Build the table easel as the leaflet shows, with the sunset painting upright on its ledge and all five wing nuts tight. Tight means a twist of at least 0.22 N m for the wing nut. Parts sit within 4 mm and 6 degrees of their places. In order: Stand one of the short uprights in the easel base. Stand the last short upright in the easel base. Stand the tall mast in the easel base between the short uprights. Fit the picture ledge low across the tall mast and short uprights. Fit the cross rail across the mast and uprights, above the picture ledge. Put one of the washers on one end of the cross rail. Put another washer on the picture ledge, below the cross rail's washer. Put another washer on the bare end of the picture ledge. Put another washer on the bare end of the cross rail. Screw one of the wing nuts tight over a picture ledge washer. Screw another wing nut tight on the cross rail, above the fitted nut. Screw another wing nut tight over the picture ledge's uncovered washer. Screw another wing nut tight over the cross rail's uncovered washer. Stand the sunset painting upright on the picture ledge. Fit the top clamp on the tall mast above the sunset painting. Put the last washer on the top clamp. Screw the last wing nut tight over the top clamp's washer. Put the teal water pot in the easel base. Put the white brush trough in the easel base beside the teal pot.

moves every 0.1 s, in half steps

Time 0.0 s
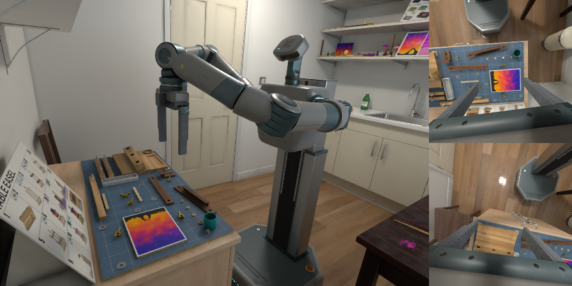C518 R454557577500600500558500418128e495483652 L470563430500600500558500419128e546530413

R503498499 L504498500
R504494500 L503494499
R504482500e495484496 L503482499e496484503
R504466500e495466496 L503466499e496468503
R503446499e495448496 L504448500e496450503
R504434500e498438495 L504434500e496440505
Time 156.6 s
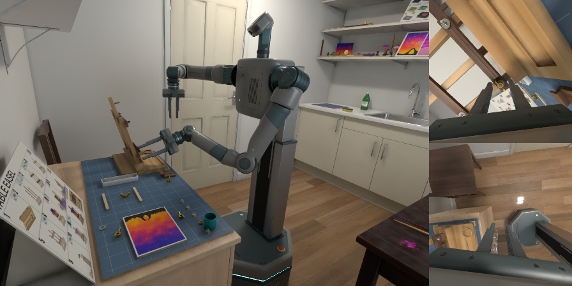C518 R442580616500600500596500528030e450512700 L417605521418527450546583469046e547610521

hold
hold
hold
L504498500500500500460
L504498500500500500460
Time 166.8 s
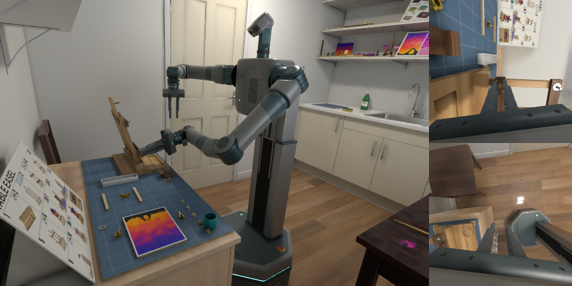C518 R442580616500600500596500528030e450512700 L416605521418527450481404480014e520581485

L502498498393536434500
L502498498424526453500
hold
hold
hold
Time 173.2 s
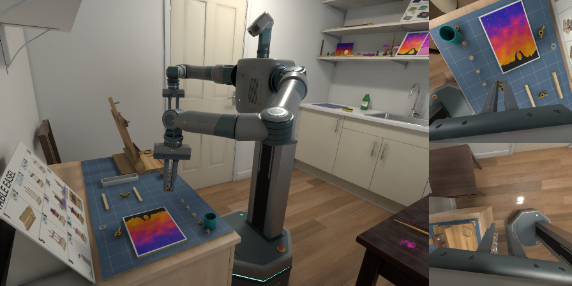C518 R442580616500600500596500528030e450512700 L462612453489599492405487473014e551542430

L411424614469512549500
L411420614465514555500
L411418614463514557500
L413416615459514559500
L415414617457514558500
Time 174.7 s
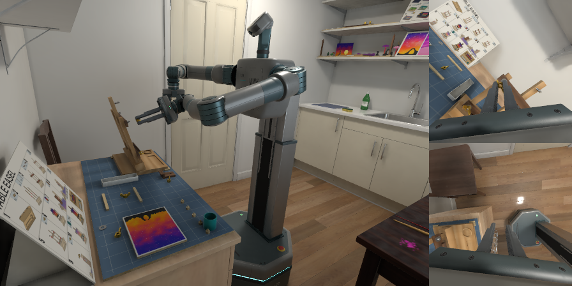C518 R442580616500600500596500528030e450512700 L415564519418528450453417531014e502540473

L485490511
L494496501
hold
hold
hold
L498498500
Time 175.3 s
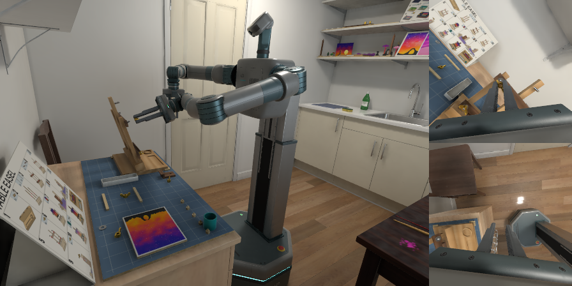C518 R442580616500600500596500528030e450512700 L413563519418528451453417531014e501539474

L490500497500498502500
L484502495
L481504490
L485504491
L489502491
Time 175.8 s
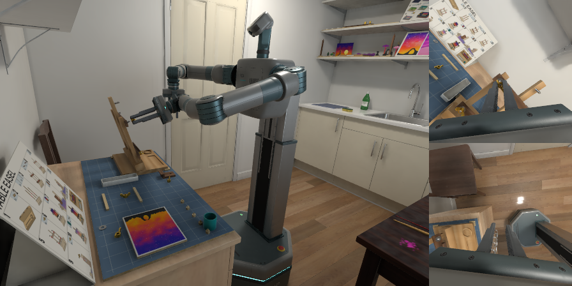C518 R442580616500600500596500528030e450512700 L409564518418528450453417531014e501540475

L495500493
hold
hold
hold
L500498498e498492500
L498498496500502498500
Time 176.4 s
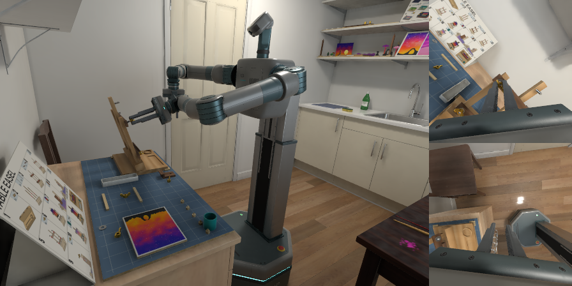C518 R442580616500600500596500528030e450512700 L408565517418528450454417531014e501540475

L495500493
L493502491
L491504489
L491502491
hold
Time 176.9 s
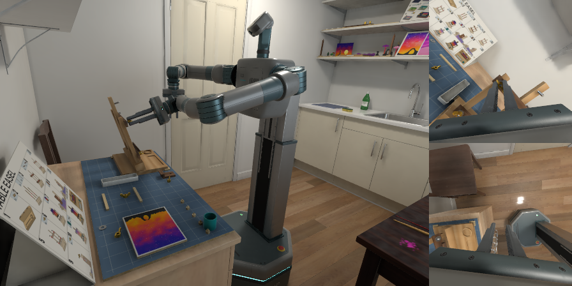C518 R442580616500600500596500528030e450512700 L406565516418528451453417531014e501539474

hold
L500498498
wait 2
L502498498464512481500
L502498500429524459500
L502498500399534441500
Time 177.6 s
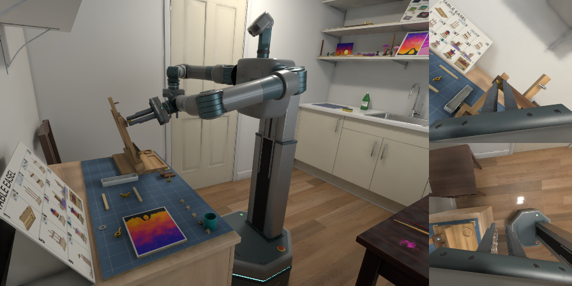C518 R442580616500600500596500528030e450512700 L406565516418528451446433551014e500534474

L502498500390536434500e470382519
L502496500388538432500
L502496502388538432500
L502496502388540432500
L502496502388540432500e479384556
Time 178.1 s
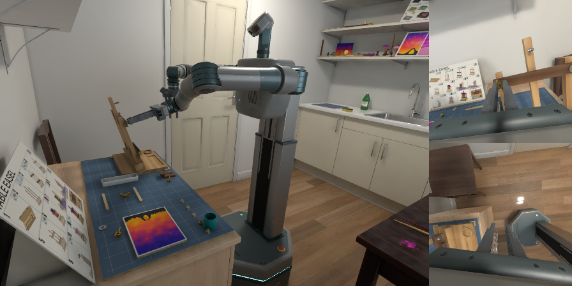C518 R442580616500600500596500528030e450512700 L406565516418528450453517587014e494511479

L502496502386540431500
L502498502388540432500
L502498502388538434500
L502498502390538434500e494444548
L502498502392538434500e495476528
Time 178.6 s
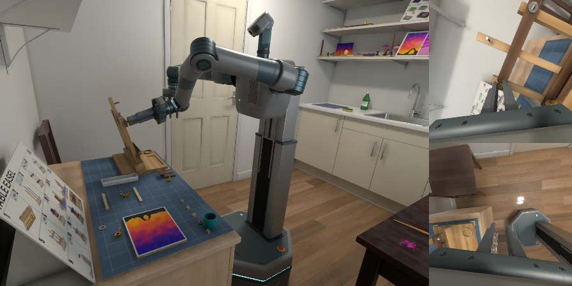C518 R442580616500600500596500528030e450512700 L406565516418528450500587549014e491491493

L502498502395536436500e499486514
L502498502420528451500
L502498502452518472500
hold
hold
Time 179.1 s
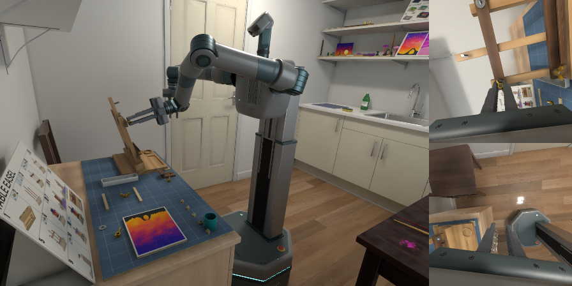C518 R442580616500600500596500528030e450512700 L406565516418528450528596506014e491488495

hold
L502498502500500500532
hold
hold
hold
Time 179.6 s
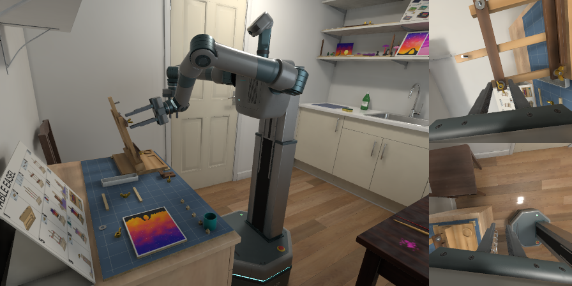C518 R442580616500600500596500528030e450512700 L406565516418528450529596506046e491488496

L504498500502500500500
L510496503532490519500
L516494505570476542500
L523492508605464564500e511592421
L527490510620458573500
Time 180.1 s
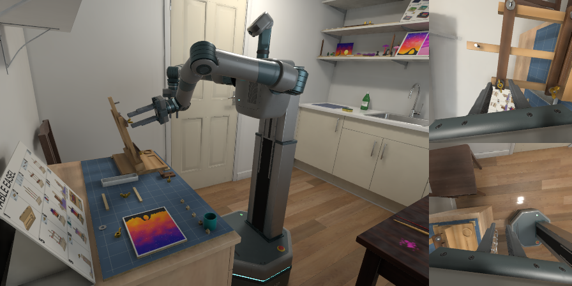C518 R442580616500600500596500528030e450512700 L408565518418529450504589545046e492494489

L525490510626458578500
L519490508625456580500
L514492503625456580500
L508494501625456580500
L504496498625456580500
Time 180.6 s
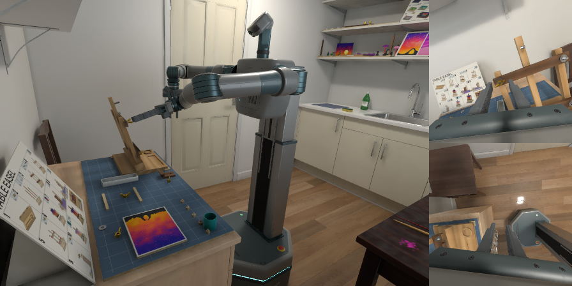C518 R442580616500600500596500528030e450512700 L411564519418529451451511587046e496520477

L502498498625456580500
L502498498626456578500
L504498498626456578500
L504498498625456580500e538632522
L504498498625456580500
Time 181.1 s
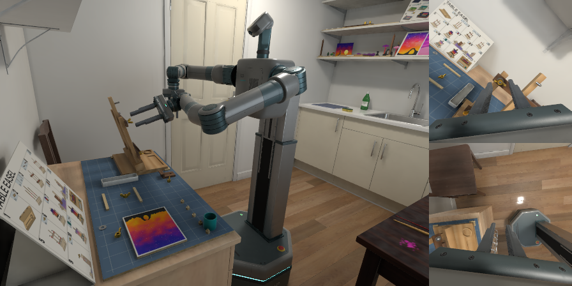C518 R442580616500600500596500528030e450512700 L411564519418529451450421535046e503548476

L502498498625456580500
L502498500626456578500
L504498500626456578500e544620568
L504496500626456578500
L504496498625454580500
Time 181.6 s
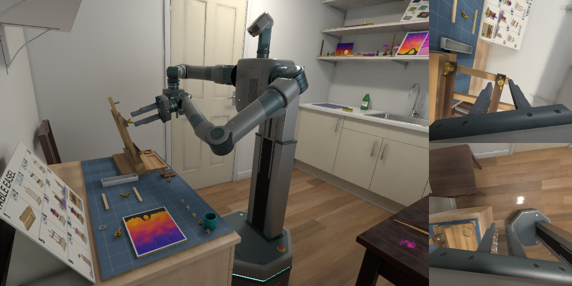C518 R442580616500600500596500528030e450512700 L411564519418529451503416446046e512573487

L504498500625454580500e546598596
L504498498625454580500
L504498500626456578500
L504498500620458575500e542566612
L504498498614460571500
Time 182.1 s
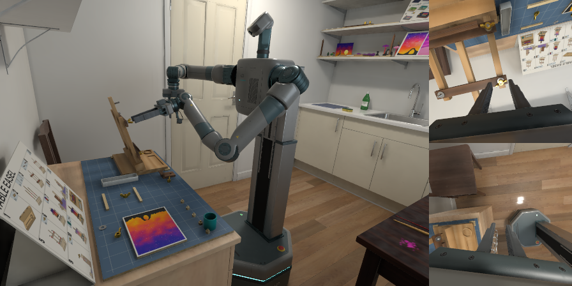C518 R442580616500600500596500528030e450512700 L411564519418529451552501414046e521592508

L500498496608462568500e524532572
L495502493605462566500e511514537
L489502491605464566500e497500506
L483504486605464564500e496496502
L481506484605464564500e494494499
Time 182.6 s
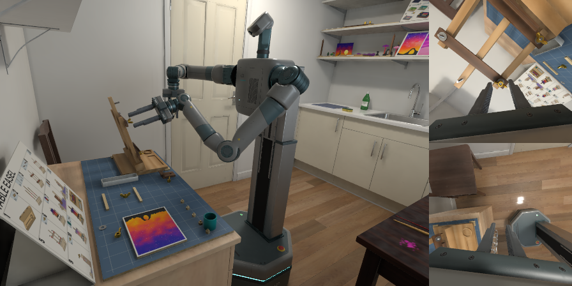C518 R442580616500600500596500528030e450512700 L409565517418528450551577460046e524595517

L483504488584472552500e492492495
L491502493551482533500e493494493
Le495496493
L502498498508498505500
hold
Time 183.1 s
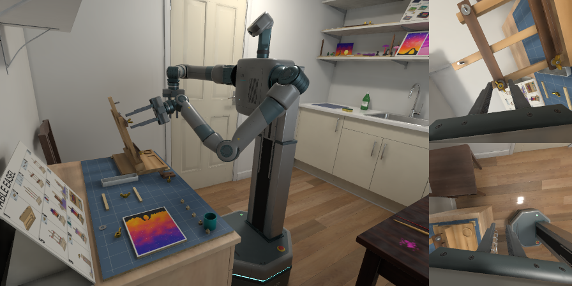C518 R442580616500600500596500528030e450512700 L407565516418528450537592491046e524595516

hold
L504498500500500500460
L504498500500500500460
L504496500500500500460
L502498498500500500485
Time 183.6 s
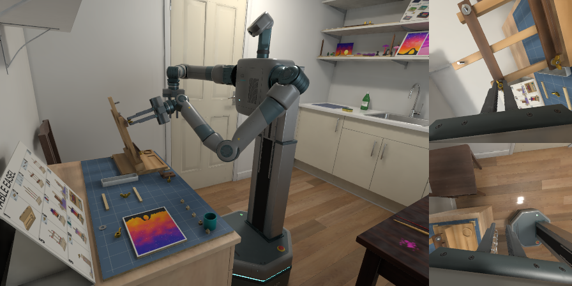C518 R442580616500600500596500528030e450512700 L407565516418528450537592491014e524595517

L502496500490504495500
L502496500454516474500e484480454
L502496500414530450500
L502498500386540431500e462442390
L502498498374544424500
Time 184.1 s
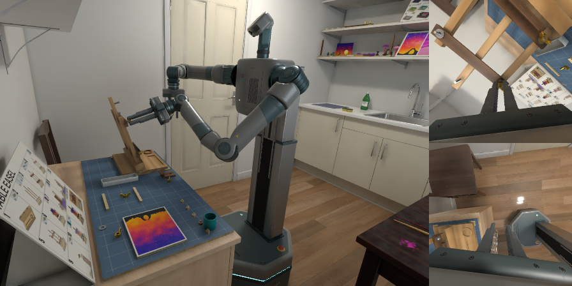C518 R442580616500600500596500528030e450512700 L407565516418528450554565447014e521590506

L502498498372544422500e454414387
L502498498371544422500
L502498500371544422500e452394405
L502498500371544420500
L502498500371544420500e454382428
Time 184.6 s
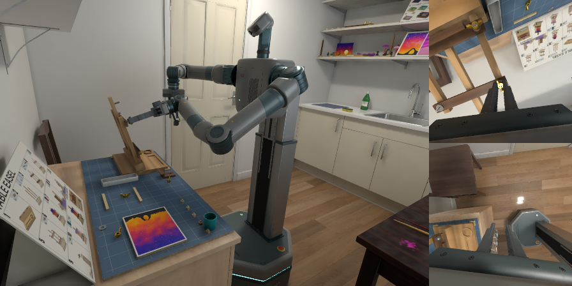C518 R442580616500600500596500528030e450512700 L407565516418528450540465415014e511572486

L502498500371544420500
L502498500370546422500e457372448
L502498500370546422500
L504498500370546422500e458364472
L504498500371544420500
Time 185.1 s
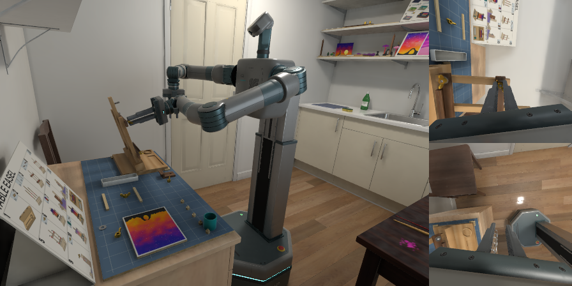C518 R442580616500600500596500528030e450512700 L407565516418528450480404479014e503546475

L502498500369544420500
L502498502371544420500e465358509
L502498502371546420500
L502498502370546422500
L502498502370546422500
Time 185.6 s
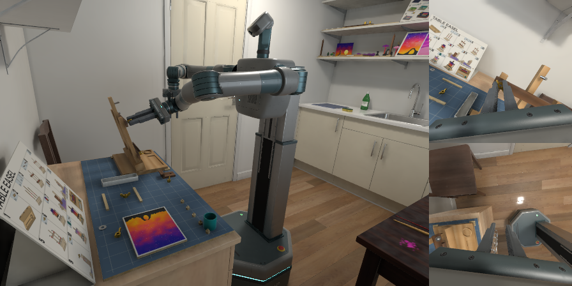C518 R442580616500600500596500528030e450512700 L407565516418528450443452567014e496518477

L504498502370544422500e474368564
L504498502371544420500
L504498502371544420500
L502498500371544420500
L502498500371544420500
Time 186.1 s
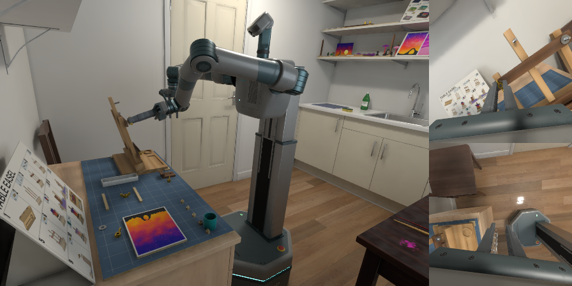C518 R442580616500600500596500528030e450512700 L406565516418528450471554579014e492492491

L502498500371544420500
L504498500372544422500
L504498500378542427500e501438599
L504498500386540431500e501460576
L504498500414530448500e500482542
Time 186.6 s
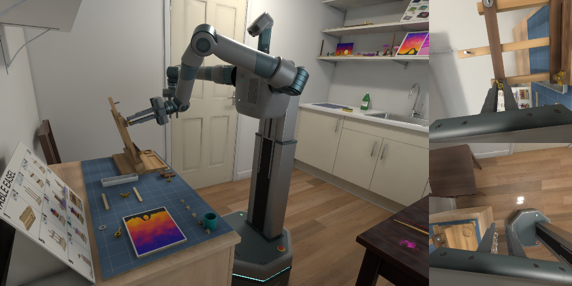C518 R442580616500600500596500528030e450512700 L407565516418528450528596507014e491476511

L502496500449518469500
hold
L502496500494502495500
hold
hold
hold
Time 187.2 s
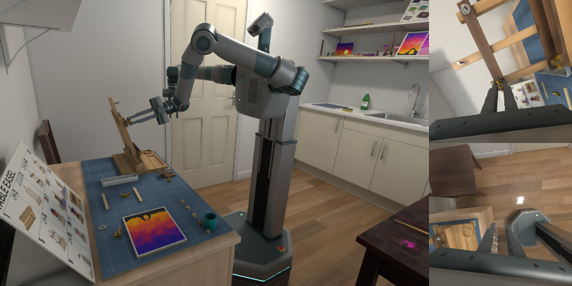C518 R442580616500600500596500528030e450512700 L406565516418528450537592491014e491474514

L504496500500500500532
hold
L504498498
hold
L504500498511496507500e497520472
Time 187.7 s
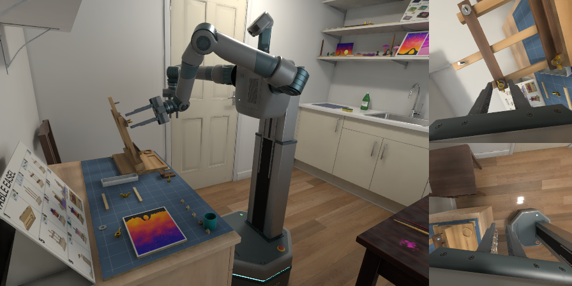C518 R442580616500600500596500528030e450512700 L406565516418528450537592491046e491474514

L508498505544486526500e495570397
L513496507578474547500e498620345
L520492506607464566500e504638342
L524488504620458575500e509636376
L524488506626456578500
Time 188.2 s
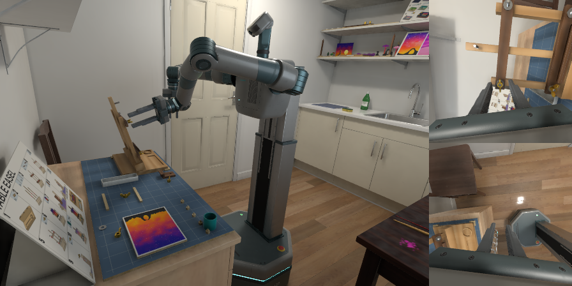C518 R442580615500600500596500528030e450512700 L409565518418529450506590543046e492493490

L519490510626456578500
L512494505625456580500
L506496501625456580500
L504498498627456580500
L504498496627456580500
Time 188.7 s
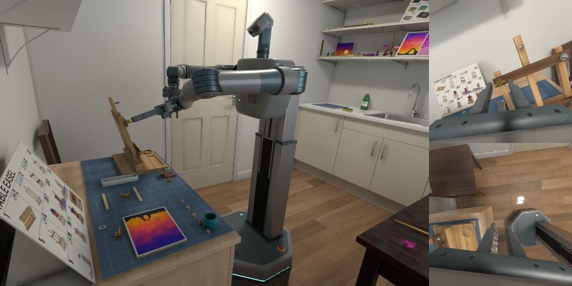C518 R442580616500600500596500528030e450512700 L411564519418529451452513587046e496519477

L504498498627456580500
L504498498625456580500
L502496500625456580500e535636509
L502496498625454580500
L502496498627454580500
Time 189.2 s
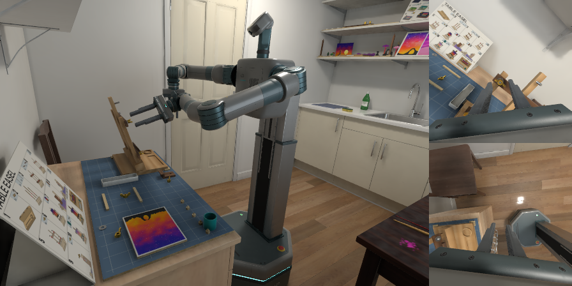C518 R442580616500600500596500528030e450512700 L411564519418529451450422537046e503547476

L504498498628456578500e542630542
L504498500627456580500
L504498500625456580500
L504498502625456580500e545614576
L504498500626456578500
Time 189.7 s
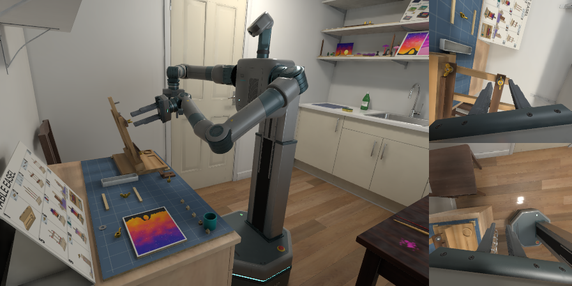C518 R442580616500600500596500528030e450512700 L411564519418529451502415447046e512573486

L504496500625456580500e544596592
L504498498626456578500
L504498498620458575500e536568590
L502498500612460570500
L498498498607462566500e528546587
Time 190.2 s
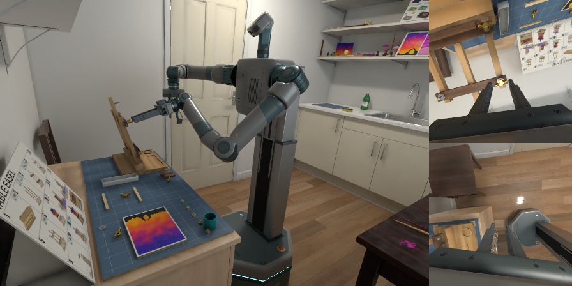C518 R442580616500600500596500528030e450512700 L411564519418529451551497414046e520590505

L493502493605464566500
L489504489605464566500e520526570
L485506487605464566500e509510539
L481504484603464564500e499498514
L485504487578472547500e495498508
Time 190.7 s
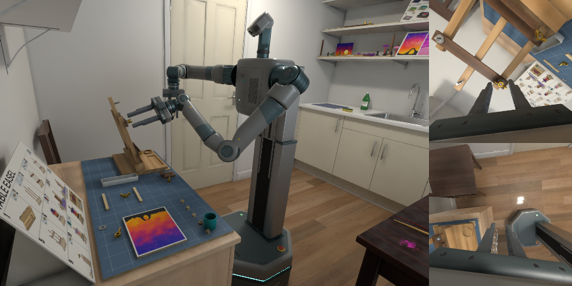C518 R442580616500600500596500528030e450512700 L408565517418528450552574457046e524595517

L493502493546484528500
hold
hold
hold
hold
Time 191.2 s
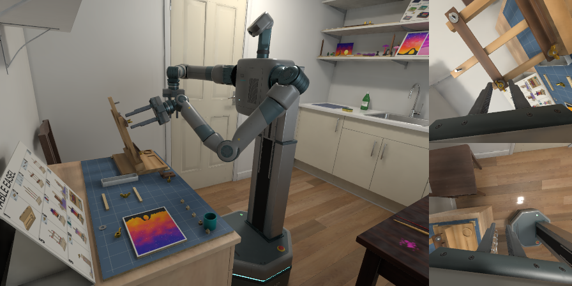C518 R442580616500600500596500528030e450512700 L407565516418528450544587476046e524595518

L502498498500500500460
L502498498500500500460
L502496498500500500465
hold
L504496500485506491500
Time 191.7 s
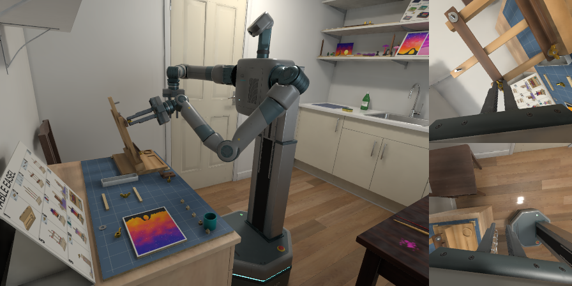C518 R442580616500600500596500528030e450512700 L406565516418528450544586476014e524595518

L504496500451518469500e483480448
L502496500412530448500
L502498500388538434500e464444390
L502498498378542427500
L502498498376542425500e458422390
